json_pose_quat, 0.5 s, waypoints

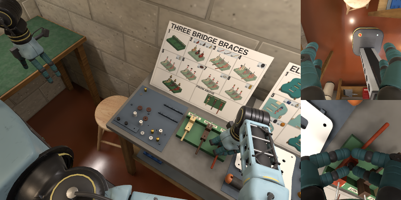R 463 -457 891, -1 0 -100, -63 78 1, 0, tips 19 -8 109, 19 8 109, -19 10 110, -19 -10 110. L 318 249 1047, 0 0 -100, 0 -100 0, 112, tips 19 66 131, 19 -66 131, -19 -66 131, -19 66 131. Base. Camera 93 -344 1553, 51 29 -81, 52 -86 2
{"right": {"position": [0.463, -0.457, 0.891], "rotation": [0.002, 0.333, -0.943, -0.003], "gripper": 0.000, "thumb": [0.019, -0.008, 0.109], "index": [0.019, 0.008, 0.109], "middle": [-0.019, 0.010, 0.110], "ring": [-0.019, -0.010, 0.110]}, "left": {"position": [0.318, 0.249, 1.047], "rotation": [0.000, 1.000, 0.000, -0.001], "gripper": 0.112, "thumb": [0.019, 0.066, 0.131], "index": [0.019, -0.066, 0.131], "middle": [-0.019, -0.066, 0.131], "ring": [-0.019, 0.066, 0.131]}, "base": [0.000, 0.000, 0.000]}

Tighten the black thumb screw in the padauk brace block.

{"right": {"position": [0.459, -0.446, 0.890], "rotation": [0.003, 0.012, -1.000, -0.001], "thumb": [0.019, -0.006, 0.108], "index": [0.019, 0.005, 0.107], "middle": [-0.019, 0.006, 0.107], "ring": [-0.019, -0.005, 0.107]}, "left": {"rotation": [0.000, 1.000, 0.000, 0.000]}}
